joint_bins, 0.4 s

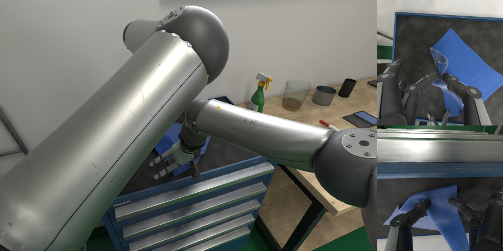R joints 96 -21 -108 57 -54 5 33, 571 274 985, 24 32 -92, -77 64 3, 34, tips 0 -27 145, 23 102 130, 0 25 147, -23 102 129. L joints 117 -19 116 85 54 23 -28, 643 447 1111, 19 28 -94, 72 -70 -7, 1, tips 0 13 144, 23 -78 145, 0 -6 146, -23 -77 145. Torso joints 791. Camera 135 40 1532, 72 34 -61, 43 -90 0

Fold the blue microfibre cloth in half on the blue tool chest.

128 126 127 126 127 129 127 69 128 128 128 128 128 128 128 128 128 128 128 128 128 128 128 128 128 128 128 0 128 128 128 128 128 128 128 128 128 128 128 128 128
